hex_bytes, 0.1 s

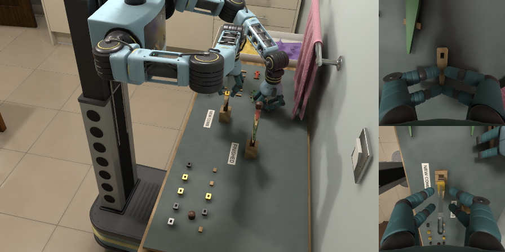R 151 808 1122, 1 100 0, 97 -1 -23, 26, tips 19 -21 131, 19 21 131, -19 21 131, -19 -21 131. L 331 952 1200, 0 100 -1, 100 0 5, 5, tips 19 11 108, 19 -10 108, -19 -7 108, -19 7 108. Base. Camera 976, 1 66 75, 100 -2 0

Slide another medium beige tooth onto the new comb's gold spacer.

78F7FD7F0800800800C2F800800800800800800800800800800800800804802799800800800FC1800800800800800800800800800800800800800800800
